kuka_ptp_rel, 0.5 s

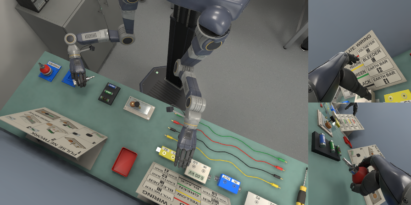R joints 33 15 8 77 69 -90 -111, 498 -282 80, 56 26 -78, 30 82 49, 39, tips 20 17 124, 23 70 125, 6 71 126, -10 43 55, -24 42 51. L joints -42 15 75 115 5 -54 -20, 506 381 197, 46 19 -87, -80 -33 -50, 96, tips 15 12 123, 21 -106 124, 4 -106 125, -13 -107 122, -28 -104 102. Torso joints 635. Base. Camera 655 374 1181, -26 -22 -94, -60 80 -2

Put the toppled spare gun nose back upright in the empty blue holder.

R: PTP_REL {A1 1.64, A2 0.41, A3 4.48, A4 -5.48, A5 8.21, A6 1.19, A7 10.03}
R: GRIP(23.8)
R: SET_thumb({thumb_x -0.7, thumb_y -3.1, thumb_z 1.5})
R: SET_index({index_x 0.2, index_y 0.2, index_z 0.4})
R: SET_middle({middle_x 0.7, middle_y 0.5, middle_z 0.7})
R: SET_ring({ring_x -0.1, ring_y -3.6, ring_z 7.0})
R: SET_little({little_x 1.8, little_y -2.5, little_z 4.6})
